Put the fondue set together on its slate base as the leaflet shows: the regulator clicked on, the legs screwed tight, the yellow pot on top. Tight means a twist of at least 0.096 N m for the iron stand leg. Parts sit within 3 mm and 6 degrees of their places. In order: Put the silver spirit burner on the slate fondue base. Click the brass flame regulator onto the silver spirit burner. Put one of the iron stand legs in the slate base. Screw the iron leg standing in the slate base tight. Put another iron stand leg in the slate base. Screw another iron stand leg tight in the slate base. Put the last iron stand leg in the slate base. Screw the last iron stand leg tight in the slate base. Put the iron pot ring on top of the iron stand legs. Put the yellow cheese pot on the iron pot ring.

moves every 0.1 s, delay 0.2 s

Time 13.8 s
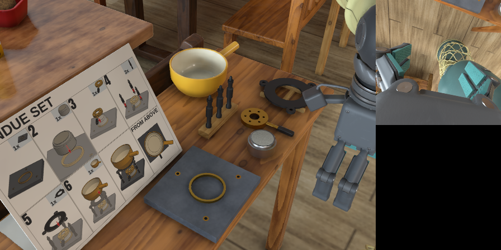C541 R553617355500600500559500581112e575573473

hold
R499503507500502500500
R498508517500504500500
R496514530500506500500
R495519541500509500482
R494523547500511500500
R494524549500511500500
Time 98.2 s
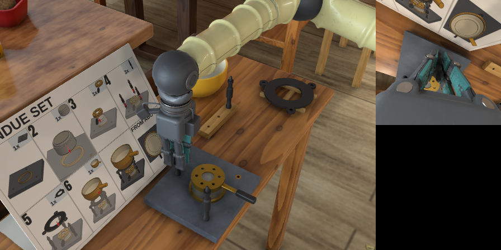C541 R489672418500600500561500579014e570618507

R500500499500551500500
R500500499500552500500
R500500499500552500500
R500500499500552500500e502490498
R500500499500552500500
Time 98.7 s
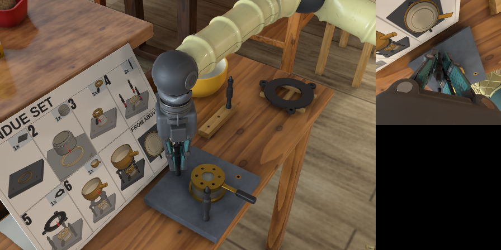C541 R489672418500600500600500503013e570613506

R500500499500551500500
R500500499500551500500
R500500499500552500500
R500500499500552500500
R501500499500552500500
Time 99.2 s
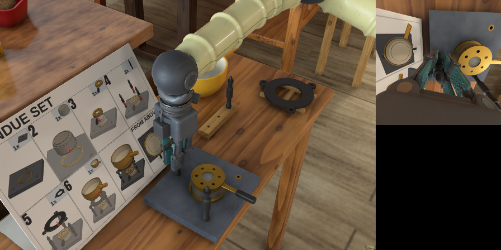C541 R489672418500600500557500418013e572606505

R501500499500552500500e503485494
R500500499500552500500
R500500499500552500500
R500500499500552500500
R501500499500552500500
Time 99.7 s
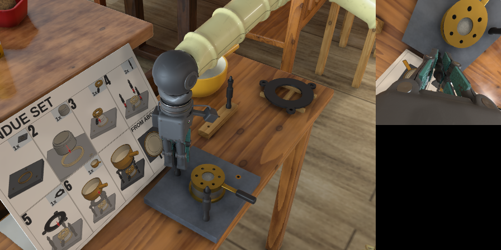C541 R489672418500600500454500411014e574595501

R501499499500553500500
R501499499500553500500
R501499499500554500500
R501499499500545499500e503484489
R501499499500523499500
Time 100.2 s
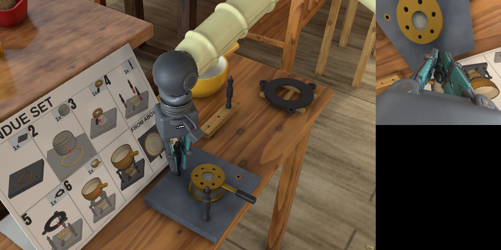C541 R489672417499600500400499491015e577583494

hold
R501499499500501500500
hold
hold
R501499499500499500526
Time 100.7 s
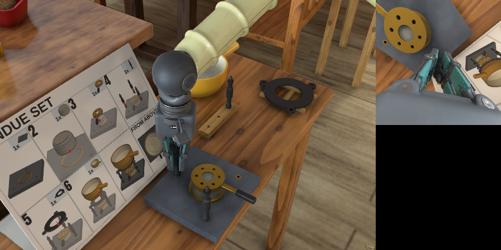C541 R489672417500600500401500512014e577581492

hold
hold
hold
hold
hold
R500488500
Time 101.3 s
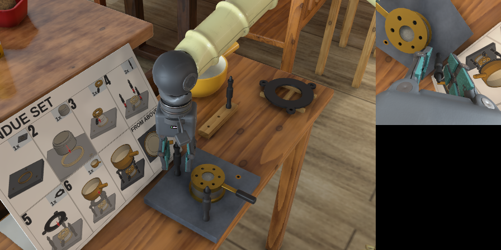C541 R489672417500600500401500511040e577581492

R500474500
R500463500
R500460501
R503465505500498500500
R507472512500494500500
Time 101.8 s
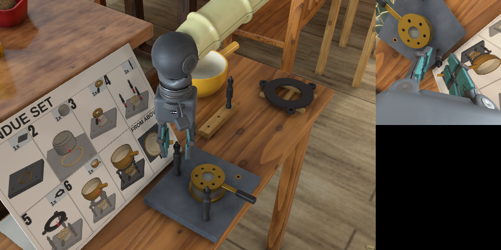C541 R489660417500600500401500511040e580577492

R513478523500489500500
R518482533500485500500
R520487538500482500500
R521491539500481499500
R521494538500481499500e523509536
